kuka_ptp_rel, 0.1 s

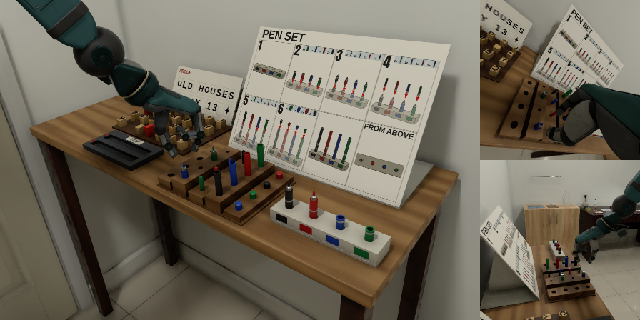R joints 4 19 129 -6 0, 538 -19 905, 0 -1 -100, 100 -7 0, 15, tips 15 26 124, 16 68 125, 6 43 74. Torso joints 605. Camera 322 -692 1257, 39 78 -48, 88 -48 -7

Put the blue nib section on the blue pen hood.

PTP_REL {A1 -0.17, A2 0.85, A3 0.33, A4 -1.26, A5 -0.05}
GRIP(15.6)
